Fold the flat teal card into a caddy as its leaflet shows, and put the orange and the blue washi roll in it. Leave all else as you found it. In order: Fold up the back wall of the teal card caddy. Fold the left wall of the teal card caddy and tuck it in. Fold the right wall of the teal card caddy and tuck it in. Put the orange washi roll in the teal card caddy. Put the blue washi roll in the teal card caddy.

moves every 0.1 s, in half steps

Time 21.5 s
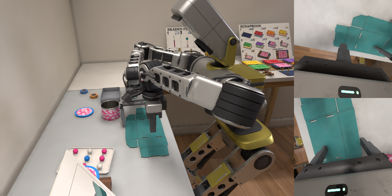C526 R487628447506590457400502490103e491572542 L503609407500600500490500600000e545552349

hold
hold
R508514501502500512500
R508506501500500524500
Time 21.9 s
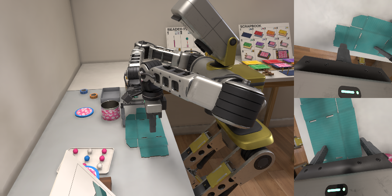C526 R487627447501590457400497491103e492571542 L503609407500600500490500600000e545552349

R510504502499500530500
R510502502499498530505
R510502502499498532505
R508502501499500530505
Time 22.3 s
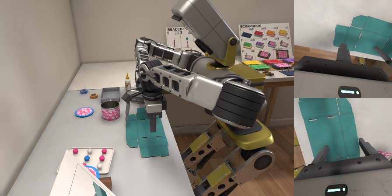C526 R489625448483587455403476491091e493566544 L503609407500600500490500600000e546552349

R508504501500500524505
R504506501501500516500e501484494
R494514501504500499500
R488520500505500483521
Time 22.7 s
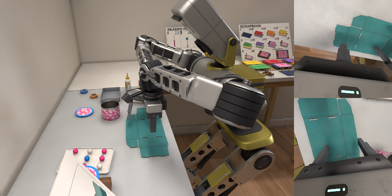C526 R489624448480587455404473491089e494563543 L503609407500600500490500600000e546553349

R484526499504500474500
R488530500505500472500
R496534501504500474500
R496532501504500478500
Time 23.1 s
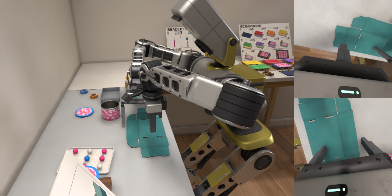C526 R487627447500590456401496490109e492568543 L503609407500600500490500600000e546552349

R500526502504500488500
R502520502504500501495
R504518503
R500518502503500507495
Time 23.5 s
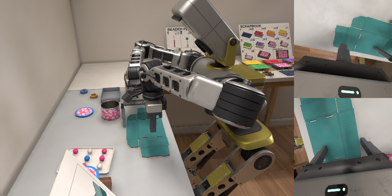C526 R488628447505590457400501490102e492570542 L503609407500600500490500600000e546552349

R500518502
R498518502501500506495
hold
hold
R498518502503500507504
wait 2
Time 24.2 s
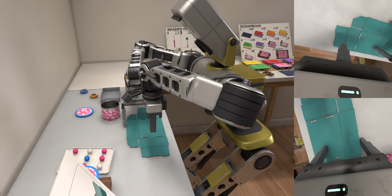C526 R488628447505590457400501490101e492570543 L503609407500600500490500600000e546553349

R500512500501500516500 L483504503
R502506500500500526500 L468506507
R506504501499500530500 L464506508
R506502501499500532505e507472497 L464506508
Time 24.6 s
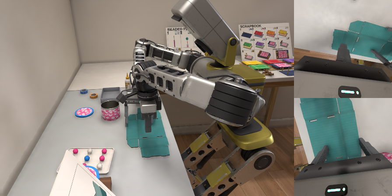C526 R489626448493589456401488491095e493567543 L498610409500600500490500600000e542552352

R510504502501500533505 L464508510
R510504504501500531505 L464508510
R512506502499500528505 L464508508
R514508502500498526505 L462508508500500502500e479496519
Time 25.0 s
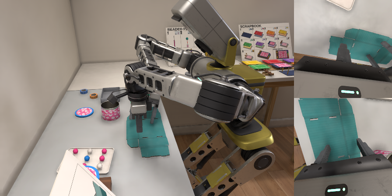C526 R491624448477586455405470491083e494562542 L491611410501600500490500600000e536553356

R514510502500498522505 L462508508e478496521
R512512502501500518505 L464508508e478500521
R510514502502500512505 L477508504
R506514501501500508505
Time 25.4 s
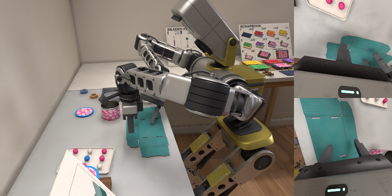C526 R493623448463580453411454492068e494561540 L483613412500600500490500600000e532553359

R504514501
hold
L500500500
hold
R500512500
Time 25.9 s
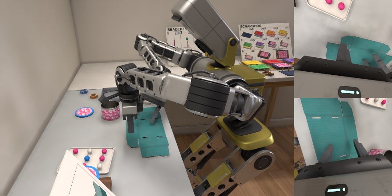C526 R494623448462580453412453492064e494561540 L484613412500600500490500600000e532553359

R502502500503500492504
R502490502505502485500
R494484501504502478500
R484482499503500472540
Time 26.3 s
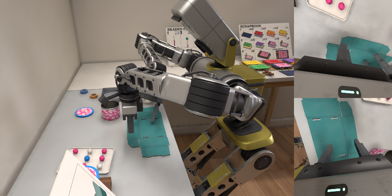C526 R493621448473585455407466492082e495560542 L484613412500600500490500600000e532553359

R476492498504500466540
R474502498504500464513
R478512496502500466500e492522499
R486520500501500470500
